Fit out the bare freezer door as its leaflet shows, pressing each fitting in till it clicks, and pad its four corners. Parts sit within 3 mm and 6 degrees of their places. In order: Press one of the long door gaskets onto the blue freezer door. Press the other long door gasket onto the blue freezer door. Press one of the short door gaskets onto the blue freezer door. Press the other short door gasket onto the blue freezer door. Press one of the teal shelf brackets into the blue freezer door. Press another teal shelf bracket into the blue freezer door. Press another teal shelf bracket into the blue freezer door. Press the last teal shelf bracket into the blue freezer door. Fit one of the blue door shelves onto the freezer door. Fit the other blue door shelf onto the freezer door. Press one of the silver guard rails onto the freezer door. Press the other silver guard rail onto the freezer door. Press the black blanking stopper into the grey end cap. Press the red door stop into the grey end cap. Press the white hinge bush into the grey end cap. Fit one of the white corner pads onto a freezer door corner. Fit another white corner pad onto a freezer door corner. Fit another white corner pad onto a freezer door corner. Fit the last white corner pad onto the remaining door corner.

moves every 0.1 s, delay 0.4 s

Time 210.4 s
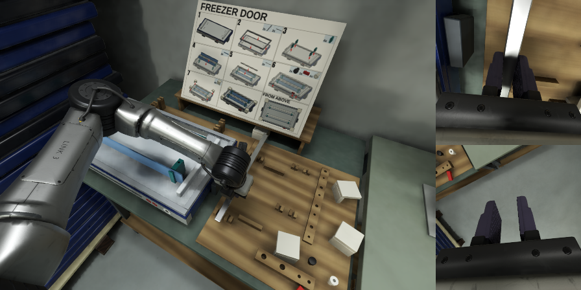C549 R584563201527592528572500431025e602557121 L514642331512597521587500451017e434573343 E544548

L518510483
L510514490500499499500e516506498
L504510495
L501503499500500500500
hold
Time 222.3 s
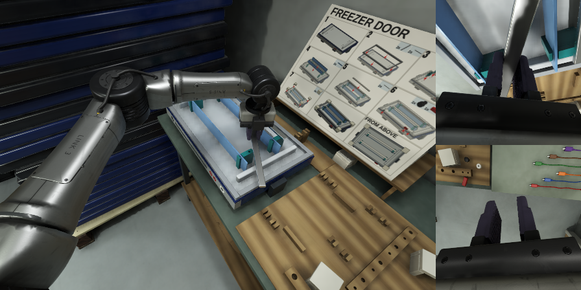C549 R584563201527592528572500431025e602557121 L526618367500600499600500505017e449565342 E544548

L476500525500484500500
L481500519501486500500
L487501513501489500500
L490507510
L492511508500498501500
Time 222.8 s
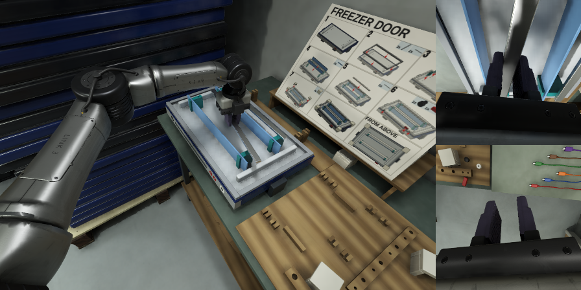C549 R584563201527592528572500431025e602556122 L511618383501600499593500537017e440566343 E544548

L495508505
L499502501500500500500
hold
hold
L500502501
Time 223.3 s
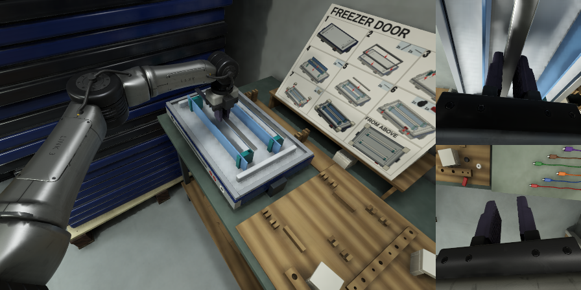C549 R584563201527592528572500431025e602556122 L503621390500600500585500552017e438568343 E544548

L500504501
L500504500
L500503500
L499504500
L500506500
L500509500
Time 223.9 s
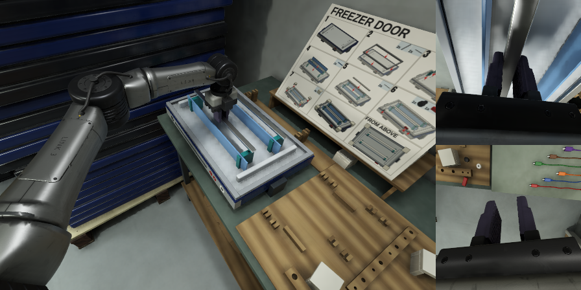C549 R584563201527592528572500431025e602556122 L503622391500600500585500552017e438569343 E544548

L500511500
L500507500
hold
hold
L500503500
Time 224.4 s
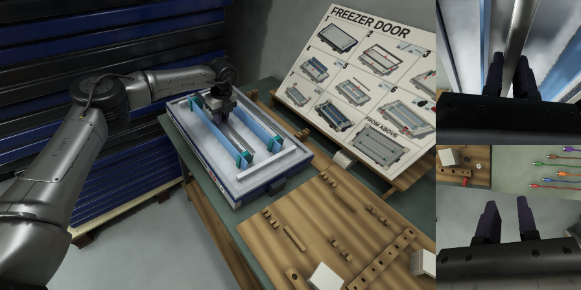C549 R584563201527592528572500431025e602556122 L503625391500600500585500552017e438570343 E544548

L500501500
L500500500
hold
hold
L500500500500500500514
L500500500500500500510
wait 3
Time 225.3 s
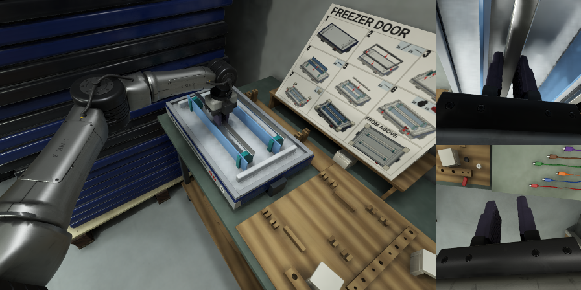C549 R584563201527592528572500431025e602556122 L503626391501600500585500552017e438570343 E544548

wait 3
L501491498
L503482495500501500506e500488500
L505484490499503499500
L508492485498505499500
L511498477497508498500
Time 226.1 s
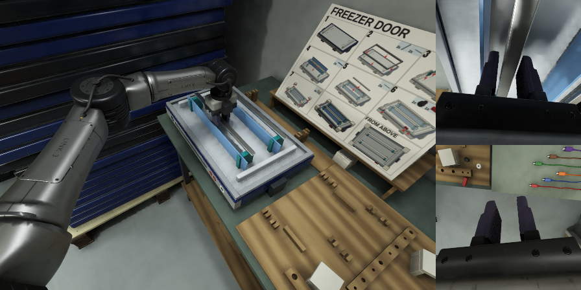C549 R584563201527592528572500431025e602556122 L503625390500600500585500552027e438570343 E544548

L516499469496510498500
L520500462495512498500
L523500457494514498500
L524500452493515498500
L525500451493515498500
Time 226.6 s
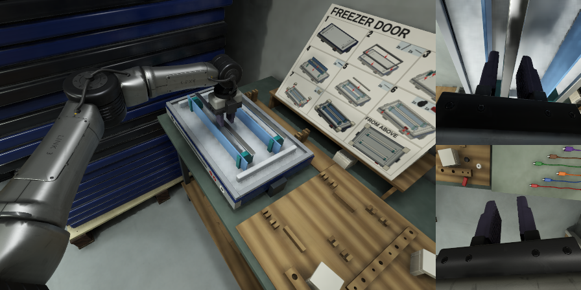C549 R584563201527592528572500431025e602556122 L507620382503600497590499544027e437567343 E544548

L525499450493516498500e516500500
L525499450493516499500e518498499
L525499450493515500500
L525500450493515500500
L525501450493516500500
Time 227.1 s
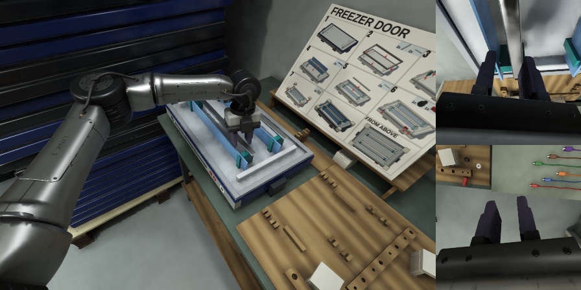C549 R584563201527592528572500431025e602556122 L520620358503599485598499519033e440568343 E544548

L525501450493516500500
L525501451493515501500
L524499452493515501500e534503492
L524499451493515502500e538500489
L525500451493516502500
